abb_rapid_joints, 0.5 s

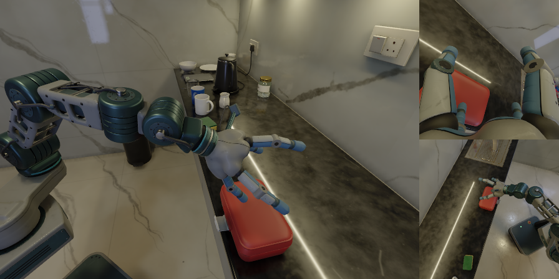R joints -28 109 39 62 -24 24 85, 436 -561 199, 48 -68 -56, -82 -58 0, 160, tips 0 -93 158, 93 0 158, 0 93 158, -94 0 157. Torso joints 529. Camera 70 -636 534, 70 44 -56, 53 -85 0
MoveAbsJ [-28.4,109.2,38.8,62.0,-23.6,24.0,84.7], vmax, fine, tool0;
g_MoveTo 160.4;
Set_thumb [0.0,-93.3,157.5];
Set_index [93.2,0.0,157.6];
Set_middle [0.0,93.3,157.6];
Set_ring [-93.7,0.0,157.3];
Set_torso [529.1];

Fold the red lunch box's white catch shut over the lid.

MoveAbsJ [-35.8,121.6,32.1,84.7,-25.2,13.0,76.2], vmax, fine, tool0;
Set_thumb [0.0,-93.3,157.6];
Set_index [93.1,0.0,157.6];
Set_middle [0.0,93.1,157.6];
Set_ring [-93.4,0.0,157.3];
Set_torso [529.9];
